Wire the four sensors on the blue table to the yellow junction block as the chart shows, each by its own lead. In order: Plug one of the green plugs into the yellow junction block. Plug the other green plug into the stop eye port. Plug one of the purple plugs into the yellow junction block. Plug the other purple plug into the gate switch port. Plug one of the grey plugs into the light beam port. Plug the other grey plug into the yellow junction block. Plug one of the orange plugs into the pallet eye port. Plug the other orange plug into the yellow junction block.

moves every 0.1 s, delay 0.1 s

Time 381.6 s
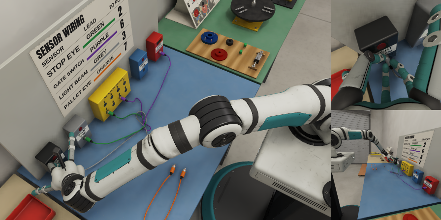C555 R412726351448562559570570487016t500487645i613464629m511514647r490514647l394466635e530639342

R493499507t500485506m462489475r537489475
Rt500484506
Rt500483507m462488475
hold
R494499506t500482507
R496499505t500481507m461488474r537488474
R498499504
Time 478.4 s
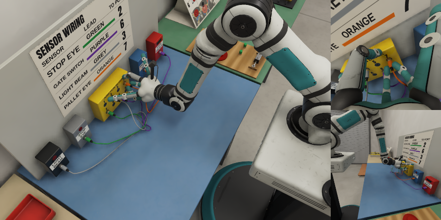C555 R464712435419525553530595500038t500472647i613463629m512523645r488523645l388464630e548601391

Rm498501500r504500499l500500499
Rr503500499
Rm499501500
Rm500501501r502500500l497499497
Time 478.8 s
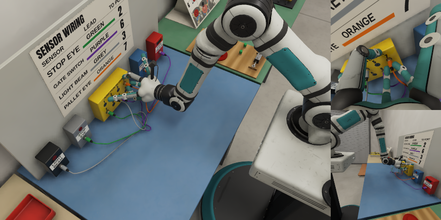C555 R464712435419525553530595500038t500472647i613463629m512523646r487523645l390464632e548601391

Rm501501501r501500500l496499496
Rm501501501l496499496
Rm502500500r500500501l496499496
Rm502500500r499500500
Rm502500500r499500501l496499496
Rm502500500r498501500
Rr498501501
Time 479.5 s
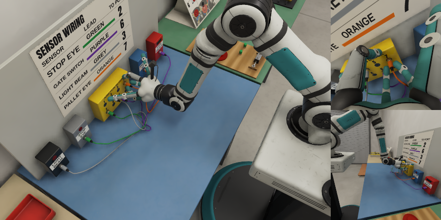C555 R464712436419525553530595500041t500472647i613463629m517523646r484523647l389464631e548601391

hold
Rr498500500
R502498500r499500500
R502496499
R503494498
R504492496
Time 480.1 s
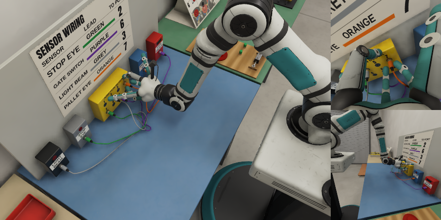C555 R465711435419525553530595500041t500472647i613463629m517523646r484523646l389464631e549600390

R505490496
R507488496
R509485495
R512484493
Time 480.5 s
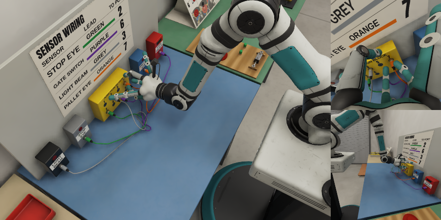C555 R468706433419525553530595500041t500472647i613463629m517523646r484523647l389464631e553596388

R516483492499500498500t500498500m502502500r498502500
R520485491497501495500
R522486491495502492500t500497500m502502500r498503500
R523486490494502491500t500494500m503504500r497505500
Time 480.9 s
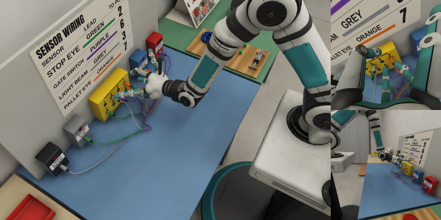C555 R476700429423535553538592495046t500469647i613463629m518525646r482525647l389464631e562587384

R524485490494502490500t500497500m502502500r498503500
R526485490494502490500t500495500m503504500r497504500
R526485490494502490500t500498500m501502500r499502500
R525484490494502490500t500495500m503504500r497504500
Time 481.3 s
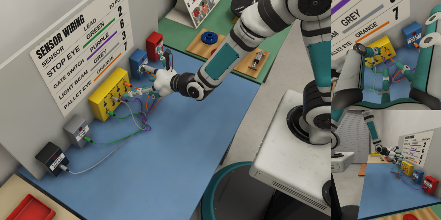C555 R487694424430550552551585486056t500464647i613463629m521529646r479529647l389464631e578577378

R523484490494502491500t500498500m501502500r498502500
R521486491494502492500t500495500m503504500r497504500
R518488492495501492500t500498500m502502500r499502500
R515490493496501493500t500495500m503504500r497504500
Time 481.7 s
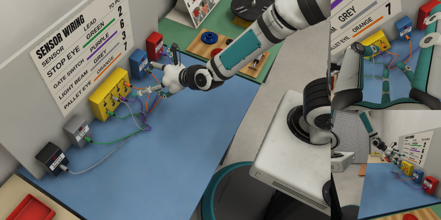C555 R495689420438561549560577479064t500460647i613463629m524532647r477532647l389464631e594571373

R512492495497501495500t500493500m504506500r496506500
R510494497497501496500t500490500m506508500r494508500
R507496498t500489500m507510500r493509500
Rt500489500m507510500r493510500
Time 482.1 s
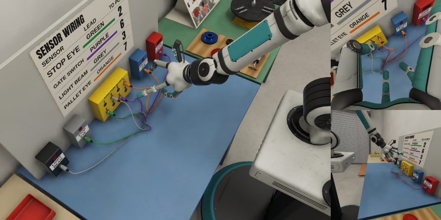C555 R498687418441566548563574476086t500449647i613463629m530541647r470541647l389464631e601570371

Rt500489500m507510500r493510500
Rt500490500m506509500r494509500
R501499501m504506500
hold
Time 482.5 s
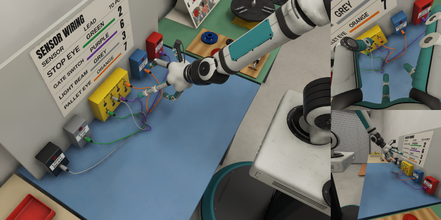C555 R498687419442566548563574476108t500438647i613463629m536550647r464550647l389464631e601570371

Rr499501500
hold
hold
hold
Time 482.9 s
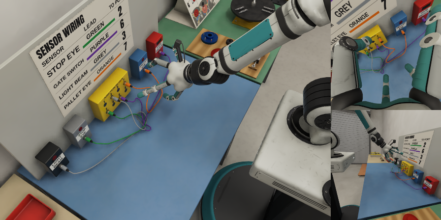C555 R498687419442566548563574476110t500437647i613463629m537551647r463551647l389464631e601570371

hold
hold
hold
hold
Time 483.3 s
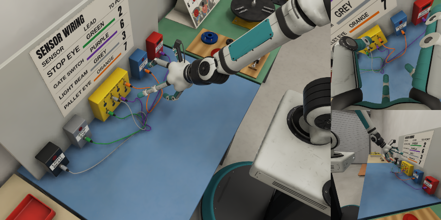C555 R498687419442566548563574476110t500437647i613463629m537551647r463551647l389464631e601570371

done
